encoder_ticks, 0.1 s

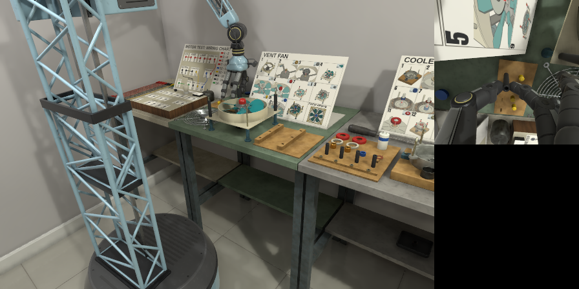R joints -18 78 -32 99 81 32 110, 664 -88 889, -1 0 -100, -100 -1 1, 9, tips 0 -18 176, 30 103 172, 0 14 178, -30 103 173. Torso joints 846. Camera -541 -923 1322, 68 58 -45, 61 -79 -8
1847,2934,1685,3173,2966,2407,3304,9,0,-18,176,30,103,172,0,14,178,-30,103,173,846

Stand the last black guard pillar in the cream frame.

1839,2907,1675,3202,2960,2413,3305,0,0,-11,173,30,96,175,0,2,174,-30,97,175,846
